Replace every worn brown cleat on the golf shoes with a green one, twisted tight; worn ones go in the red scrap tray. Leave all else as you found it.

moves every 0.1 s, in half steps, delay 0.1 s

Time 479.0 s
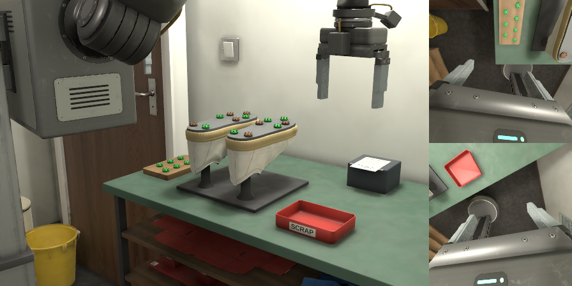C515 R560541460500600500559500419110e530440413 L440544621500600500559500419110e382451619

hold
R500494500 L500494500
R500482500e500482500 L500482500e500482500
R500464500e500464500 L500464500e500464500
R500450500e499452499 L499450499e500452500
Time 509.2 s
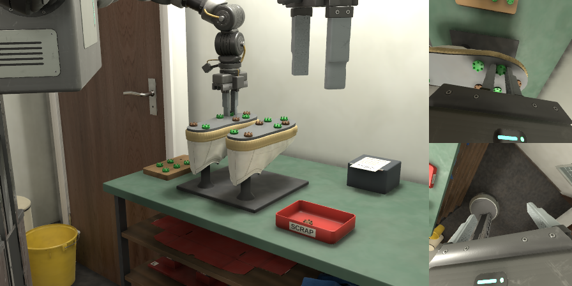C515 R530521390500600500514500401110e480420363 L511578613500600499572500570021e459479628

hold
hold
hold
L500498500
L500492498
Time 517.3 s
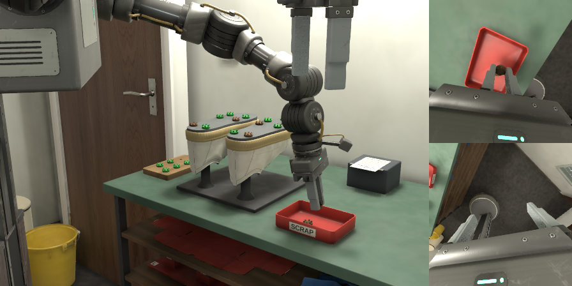C515 R530521390500600500514500401110e481420363 L559612510519598496449506414021e507513548

hold
hold
L500518500
L500534500
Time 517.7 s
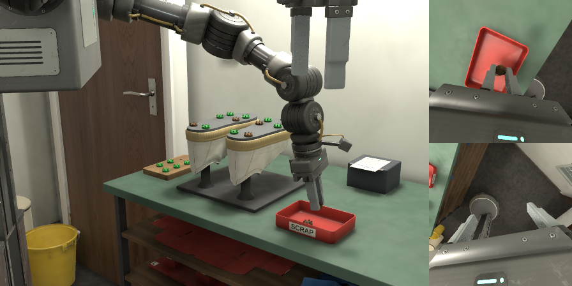C515 R530521390500600500514500401110e481420363 L559612510519598496449506414021e507513548

L500542500
L502536500500500498514
L500522500500500498509
hold
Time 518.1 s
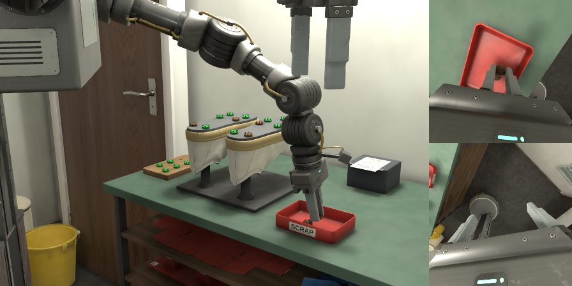C515 R530521390500600500514500401110e481420363 L560620510519598496449507414021e505518544

hold
L500498500
L500480500500498502504e507480504
L498456501
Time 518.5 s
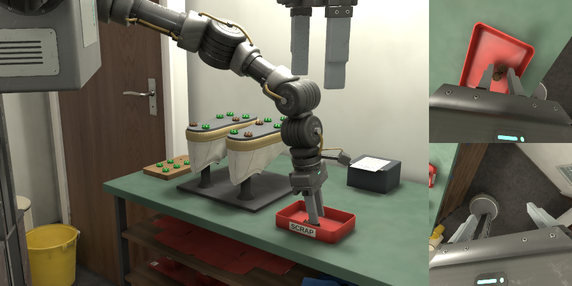C515 R530521390500600500514500401110e481420363 L559620510520598496449507414030e505519544

L492426515499498504500
L485408527501498504500
L476400546501498504500
L467404558499498504500e501428593
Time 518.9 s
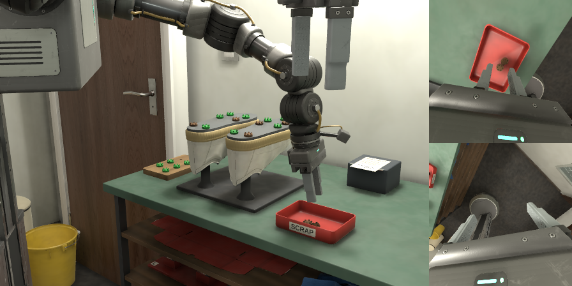C515 R530521390500600500514500401110e481420363 L557605513518598497451506413034e507509552

L460410568499496504500
L457416572501496504500
L454422577501498504500
L453426581500498506500
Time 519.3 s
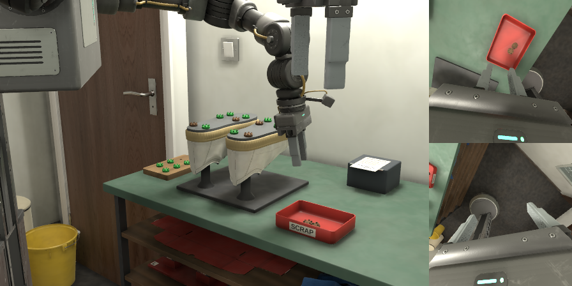C515 R530521390500600500514500401110e481420363 L550587526516599497452505412034e506496571

L450432584
L450436586501498504500e457448588
L449442590501498504500
L446448594
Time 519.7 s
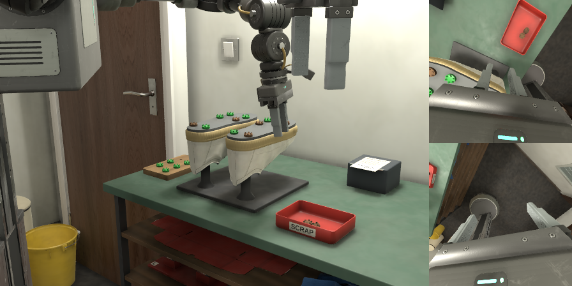C515 R530521390500600500514500401110e481420363 L540574543514599498453504412034e499486589

L445452596499498504500e438456581
L443460597500498506500e436450575
L443466597500496506500e430460573
L440474598e422476573
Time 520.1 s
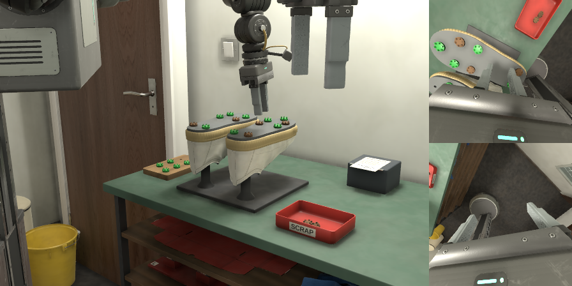C515 R530521390500600500514500401110e481419363 L529565562511599498454503411034e487477606

L442478601501498504500
L439488602501498504500
L441494603501498504500
L442504601501498504500
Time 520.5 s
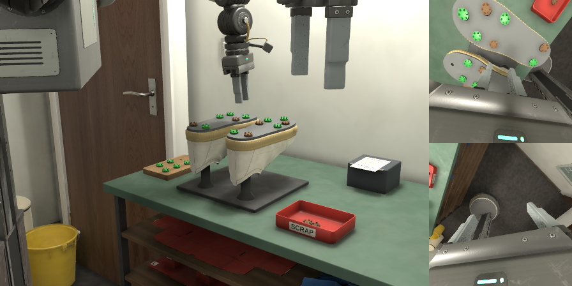C515 R530521390500600500514500401110e480420363 L517561582509600498456502410034e471474620

L442512601501498504500
L442520599
L443530597501496502500e417516537
L443538595501496502500e422516530
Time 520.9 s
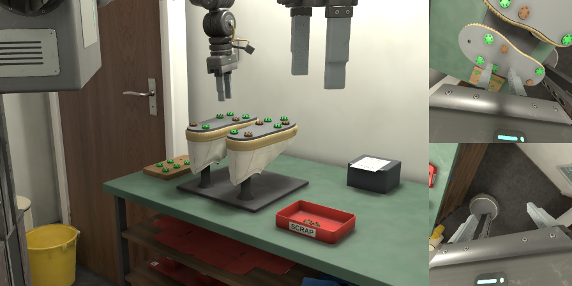C515 R530521390500600500514500401110e480420363 L506564602507600498457501410034e453477630

L446548592501496504500
L449556590
L452566583501498502500
L453576579501498502500
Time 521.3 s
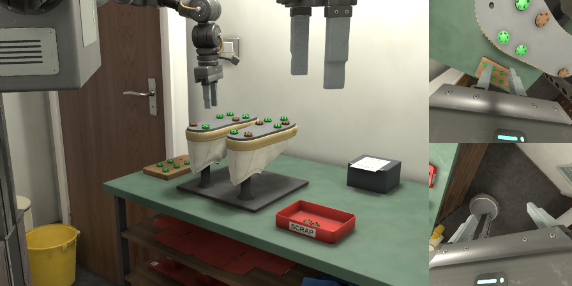C515 R530521390500600500514500401110e481419363 L495574620504600499459501409034e439481635

L458584570501498502500
L464590563501496502500
L470598552501496502500
L477602544501498502500
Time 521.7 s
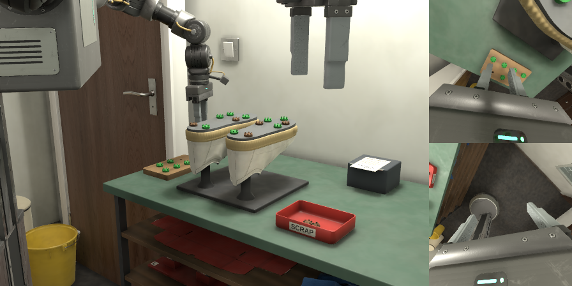C515 R530520390500600500514500401110e481419363 L487591634502600499461500408034e434487636

L482604532501498502500
L486594521501498502500
L493572511
L497546503
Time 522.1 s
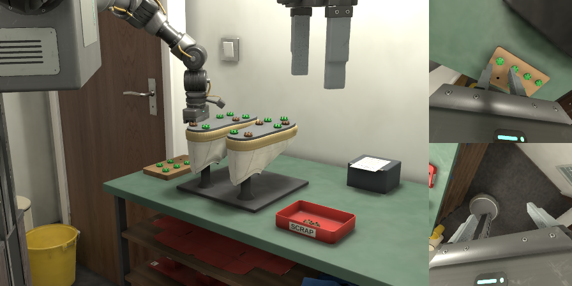C515 R530521390500600500514500401110e481419363 L483611641499600500462500408034e440496634

L500522498500498500500
hold
hold
hold
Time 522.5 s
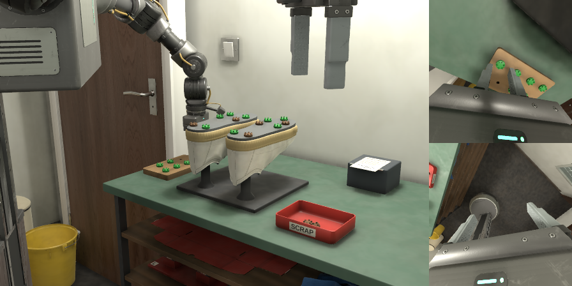C515 R530521390500600500514500401110e481419363 L483615641499600500463500407034e443500633

hold
L500514500
L500528500
L498534500e521514491
L500530500e516514492
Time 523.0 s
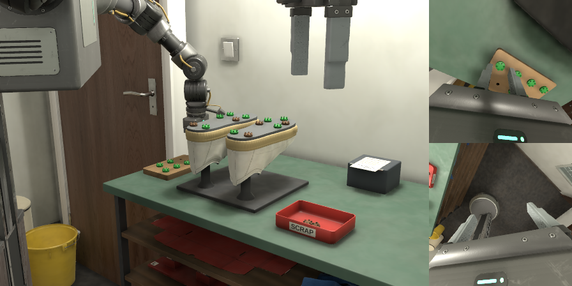C515 R530521390500600500514500401110e481419363 L483618641499600500463500407034e444501632

L500520500
L500512500
hold
hold
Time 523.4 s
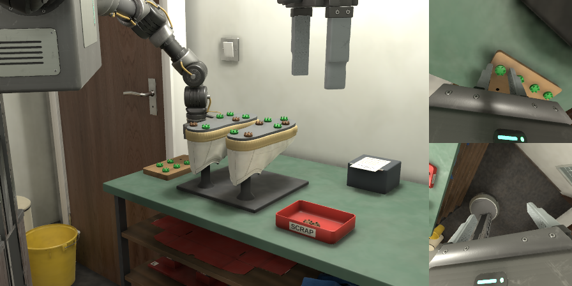C515 R530521390500600500514500401110e481420363 L483623641499600500462499407034e446504631

hold
L500500500500500500466
hold
hold
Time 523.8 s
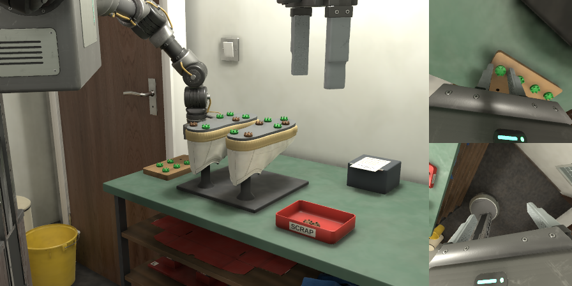C515 R530521390500600500514500401110e481420363 L483623641499600500462500407024e446504631

hold
L500490498
L500472498
L505448497
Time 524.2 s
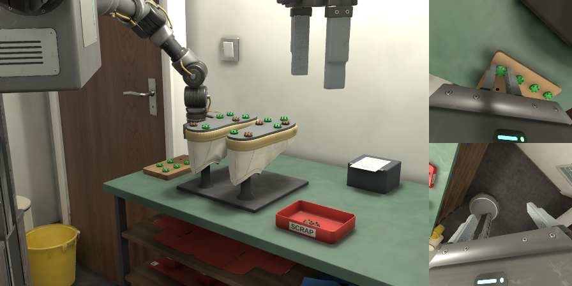C515 R530521390500600500514500401110e481420363 L483622640499600500462500407021e446503631

L510422492500498500500
L519406488
L527398484
L532398481500498502500
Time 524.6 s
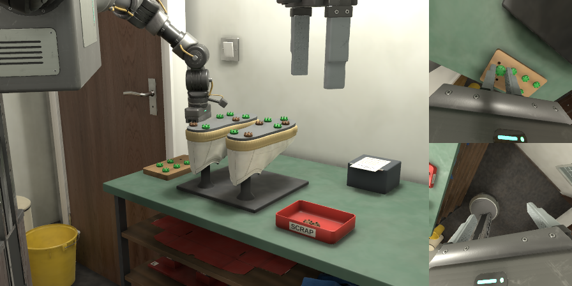C515 R530521390500600500514500401110e481420363 L486606639500600500463500407021e441496634

L539398477e501456502
L544402474e515456498
L551404469500498500500
L558412467
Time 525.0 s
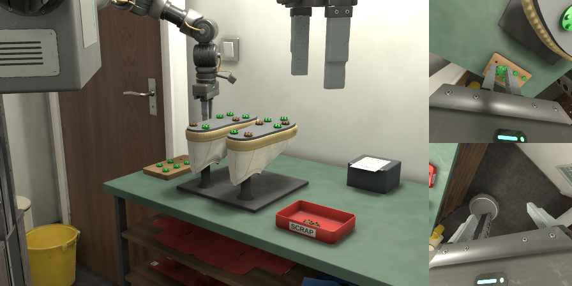C515 R530520390500600500514500401110e480420363 L494586634500600500464500407021e440487635

L566420461
L575434455500498502500
L584454451
L587472450
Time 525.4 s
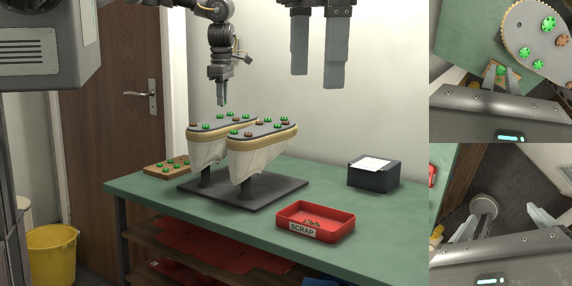C515 R530520390500600500514500401110e481419363 L507571626500600500466500406021e449481632

L582488453500498500500e583486457
L566496461e567492461
L546496474
L522496487
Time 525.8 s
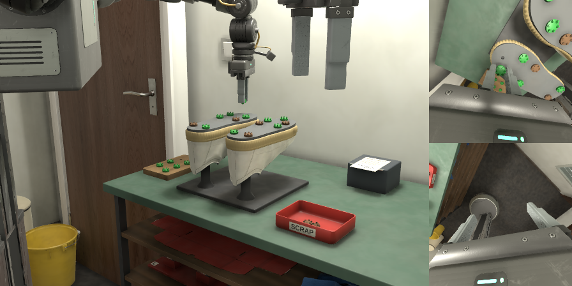C515 R530521390500600500514500401110e481420363 L522568617499600500467499406021e465478624

L507498496
hold
hold
hold
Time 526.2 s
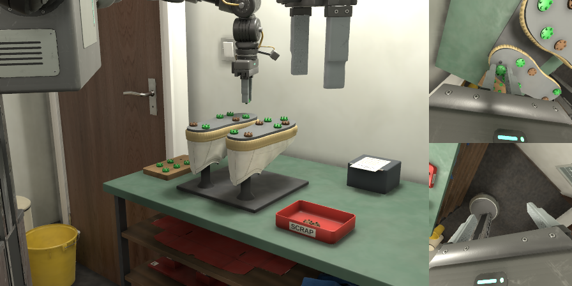C515 R530520390500600500514500401110e480420363 L524568617500600500467499406021e468478623

hold
L500516500
L500532500
L500540500
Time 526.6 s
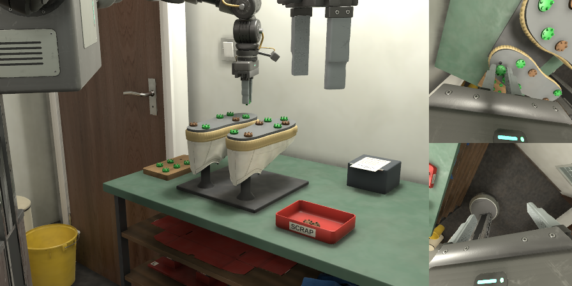C515 R530521390500600500514500401110e480420363 L524570616500600500467499406021e468479623

L500536500
L500528500
L500518500
L500510498
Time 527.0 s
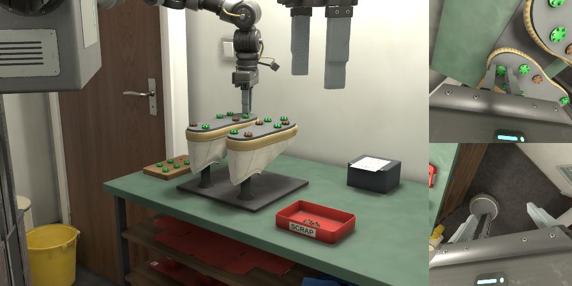C515 R530521390500600500514500401110e480420363 L524577617500600500467499406021e469483622

L500506500502502500500
L500502500500516500500
L500504500500536500500
L500504500500570500500
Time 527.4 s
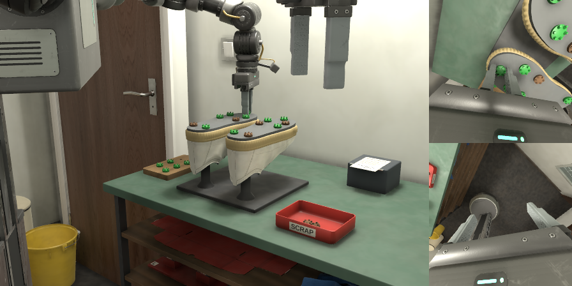C515 R530521390500600500514500401110e480420363 L524578616500600500460500408021e469484622

L500502502500600500500e505482495
L500502502500616500500
L500502502500620500500
L500502502500620500500
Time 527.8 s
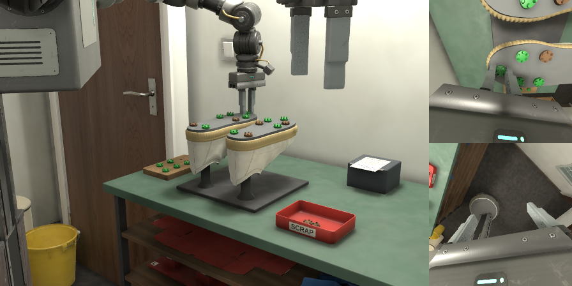C515 R530521390500600500514500401110e481420363 L524578616499600500412500453021e470481621

L500502502500622500500
L501502502500620500500e500496502
L501502502500620500500
L501502502500620498500e498500501
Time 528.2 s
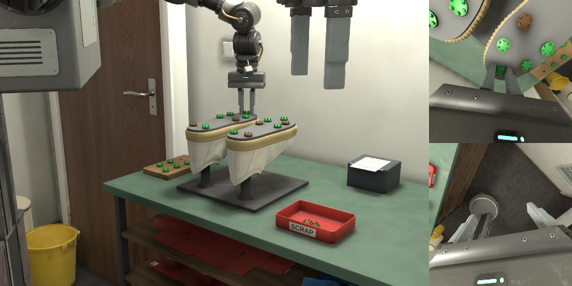C515 R530521390500600500514500401110e481420363 L524578616500600500406500534021e471479621

L501500502500620498500e495504503
L502500500500620500500
L502500500500620498500e498502501
L502500500500620498500
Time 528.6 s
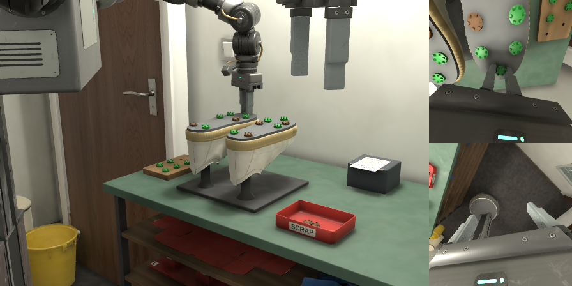C515 R530521390500600500514500401110e480420363 L524578616500600500462500592021e470479621

L502500500500614498500e498502501
L502500500500590500500
L502500500500564500500
L502500500500548500500
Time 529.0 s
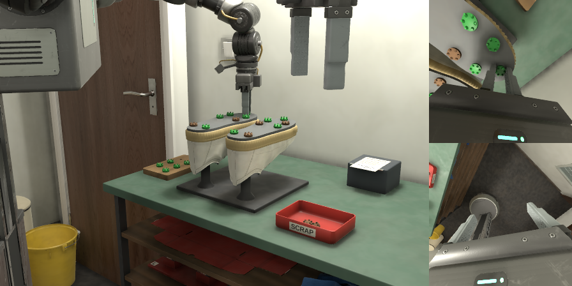C515 R530521390500600500514500401110e481420363 L524578616500600500530500596021e470479621

L500500500500544498500
L500500500500538500500e495506505
L500498500500532500500
L500496500500520500500e498512501
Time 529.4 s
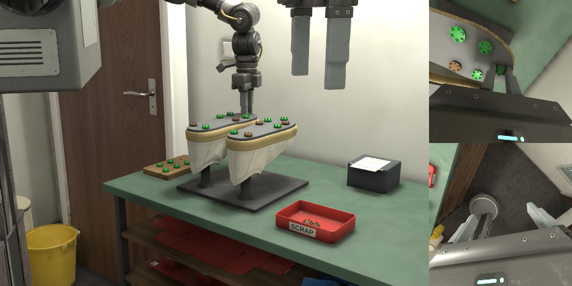C515 R530521390500600500514500401110e481420363 L524578616500600500554500584021e470478621

L500494500
hold
L500492500
hold
hold
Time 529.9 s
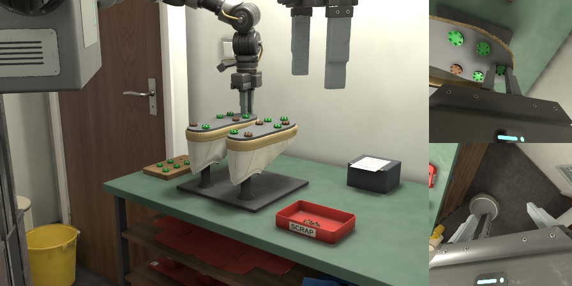C515 R530521390500600500514500401110e480420363 L524578616500600500559500581021e470480621

L500492500500502500515
L500492500500502500513
hold
hold
L496492499
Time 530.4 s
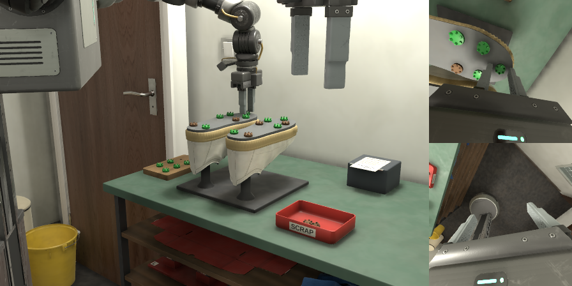C515 R530521390500600500514500401110e481420363 L524577616500600500559500580034e470480621

L497472495
L489458477
L476456447
L464472421
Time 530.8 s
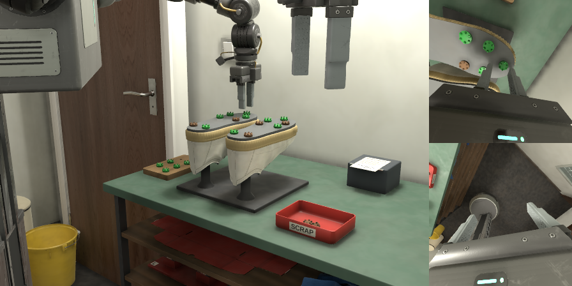C515 R530521390500600500514500401110e481420363 L523571614500600500560500580034e468477622

L458490411
L464504423
L476508447
L487506470
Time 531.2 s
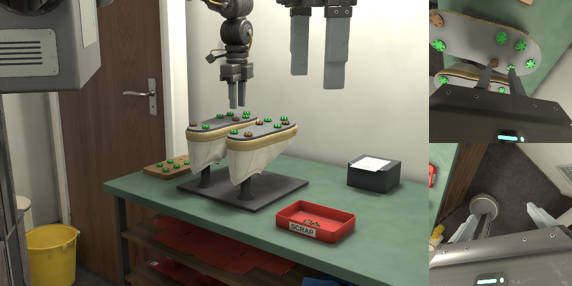C515 R530521390500600500514500401110e481420363 L515569598501600500560499580034e466476623

L495504486
hold
hold
hold
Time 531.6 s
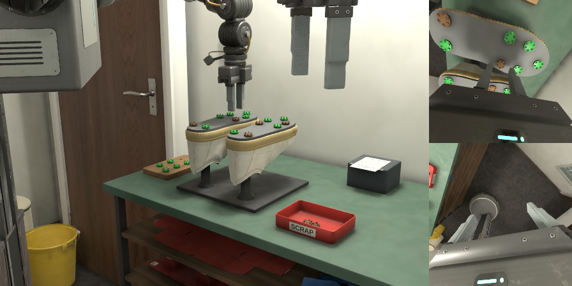C515 R530521390500600500514500401110e481420363 L515570595500600500560500580034e467476623

hold
hold
L500514502e502500499
L500530502
L500538502
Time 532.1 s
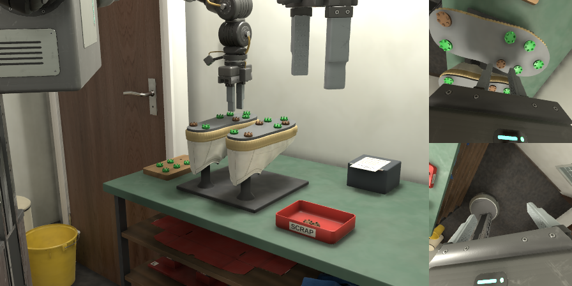C515 R530521390500600500514500401110e480420363 L515571595500600500560500580034e467476623

L500534500
L500522500
L500512500
hold
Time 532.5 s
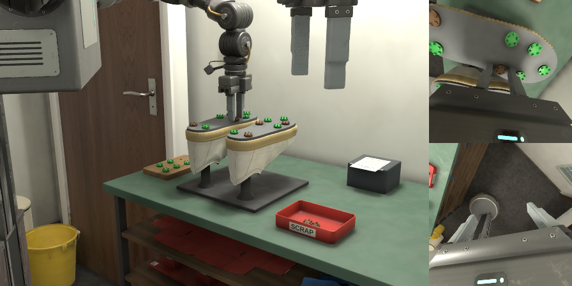C515 R530521390500600500514500401110e480420363 L515578595500600500560500580034e468479622

hold
hold
L500500500500500500466
hold
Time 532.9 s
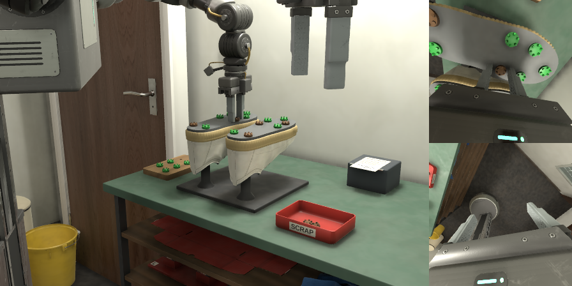C515 R530521390500600500514500401110e480420363 L515578595500600500560500580034e468480622

hold
hold
L500500500500484500500
L500500500500456500500
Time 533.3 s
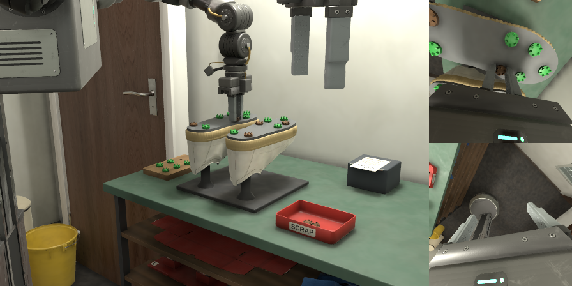C515 R530521390500600500514500401110e480420363 L515578595500600500559500581021e468480622

L500500500500424500500
L500500500500400500500
L500500500500386500500e498510501
L500500500500380500500
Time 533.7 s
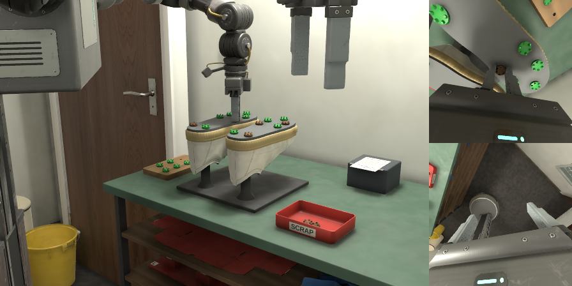C515 R530521390500600500514500401110e480420363 L515578595500600500509500600021e468482623

L500500500500380500500
L500500500500380500500e498508501
L500500500500380500500
L500500500500378500500
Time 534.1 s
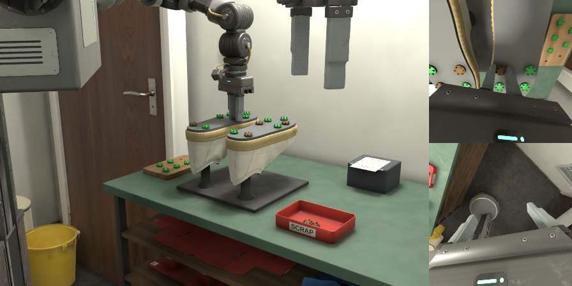C515 R530521390500600500514500401110e481419363 L515578595500600500432500574021e467484623

L498500500500380500500
L498502500500380500500
L498502500500380502500e500510500
L498502500500382502500e505494497
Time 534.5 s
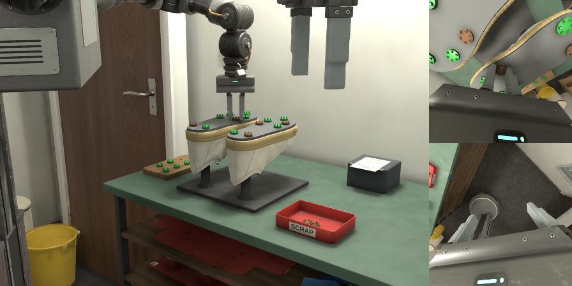C515 R530521390500600500514500401110e481419363 L515578595500600501400500499021e466486624

L498502500500380500500
L498502500500380500500e502500500
L498502500500396502500
L498500500500424502500
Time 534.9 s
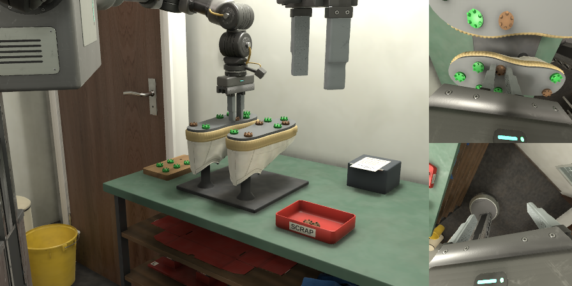C515 R530521390500600500514500401110e481419363 L515578595500600500432500427021e467486623

L498488500498454500500e497490503
Re504498499 L500470500499480496500e493470504
L508454485499494496500e500460502
L520450462499498496500e520454486
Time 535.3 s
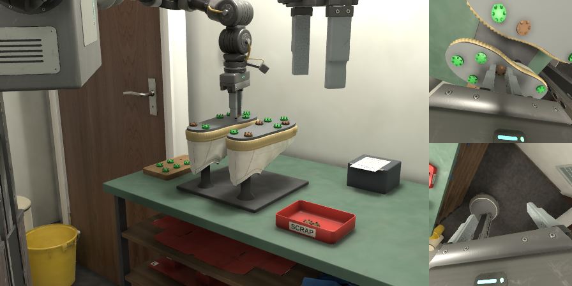C515 R530521390500600500514500401110e481419363 L515574595501600500456500410021e466484624

L534456436499498496500e540460471
L550468418499498496500e558472457
L554484406499498496500e567488447
L559490404499498496500
